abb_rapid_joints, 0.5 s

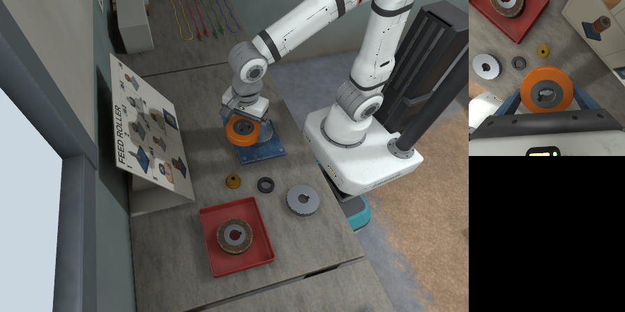R joints 1 3 115 0 61 -40, 467 -9 180, 0 0 -100, 63 -78 0, 99. Torso joints 430. Base. Camera 709 458 806, -24 -52 -82, -91 40 1
MoveAbsJ [1.3,3.5,115.0,0.0,61.3,-40.2], vmax, fine, tool0;
g_MoveTo 99.5;
Set_torso [430.0];
Set_base [0.0,0.0,0.0];

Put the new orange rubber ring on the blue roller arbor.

MoveAbsJ [11.8,-6.4,126.3,0.2,60.2,-62.8], vmax, fine, tool0;
g_MoveTo 85.0;
